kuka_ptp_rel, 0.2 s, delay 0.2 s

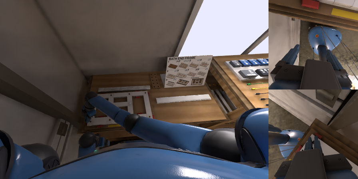R joints -54 39 54 32 -88 -82, 337 329 898, -38 37 -85, 70 71 0, 10. L joints 3 -44 141 0 -97 -3, 174 220 864, 0 0 -100, 0 -100 0, 94. Torso joints 707. Base. Head -4 56. Camera 101 -5 1621, 56 -4 -83, -7 -100 0

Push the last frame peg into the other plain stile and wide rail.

R: PTP_REL {A1 0.07, A2 0.36, A3 -1.54, A4 0.04, A5 0.95, A6 -0.68}
R: GRIP(0.0)
L: PTP_REL {A1 0.18, A2 0.02, A3 -0.02, A4 0.02, A5 -0.01, A6 -0.18}
